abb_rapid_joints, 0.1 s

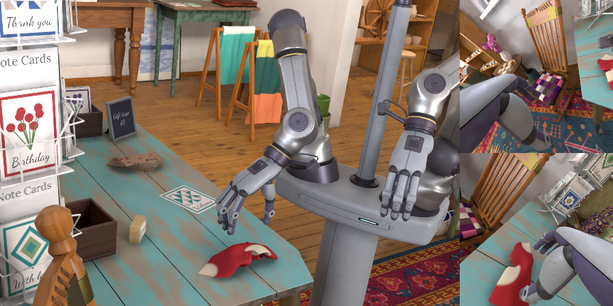R joints -26 38 117 -86 46 123, 554 -85 97, 0 0 -100, 88 -47 0, 85, tips 17 1 136, 27 102 138, 6 103 138, -16 103 134. L joints -22 7 129 -64 37 76, 455 197 218, -7 -1 -100, -98 -17 7, 85, tips 17 -1 137, 27 -102 138, 5 -103 138, -16 -103 134. Camera 1635 441 748, -81 -45 -38, -52 85 11
T_ROB_R: MoveAbsJ [-25.8,38.3,117.0,-85.8,46.0,123.2], vmax, fine, tool0;
T_ROB_R: g_MoveTo 85.2;
T_ROB_R: Set_thumb [16.6,0.6,136.4];
T_ROB_R: Set_index [27.1,102.0,138.2];
T_ROB_R: Set_middle [5.5,102.8,137.6];
T_ROB_R: Set_ring [-16.4,102.8,133.9];
T_ROB_L: MoveAbsJ [-21.5,7.1,128.7,-64.3,37.4,76.1], vmax, fine, tool0;
T_ROB_L: g_MoveTo 85.2;
T_ROB_L: Set_thumb [16.8,-0.6,137.0];
T_ROB_L: Set_index [27.1,-101.9,138.1];
T_ROB_L: Set_middle [5.5,-102.7,138.2];
T_ROB_L: Set_ring [-16.5,-103.1,133.9];

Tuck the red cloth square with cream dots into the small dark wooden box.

T_ROB_R: MoveAbsJ [-24.5,39.1,117.5,-89.5,44.2,123.7], vmax, fine, tool0;
T_ROB_R: g_MoveTo 85.0;
T_ROB_R: Set_thumb [16.7,0.6,136.4];
T_ROB_R: Set_index [27.3,101.4,138.1];
T_ROB_R: Set_middle [5.5,102.7,137.4];
T_ROB_L: g_MoveTo 85.6;
T_ROB_L: Set_thumb [16.8,-0.7,137.0];
T_ROB_L: Set_index [27.2,-102.3,138.2];
T_ROB_L: Set_middle [5.5,-102.6,138.3];
T_ROB_L: Set_ring [-16.1,-103.2,133.9];
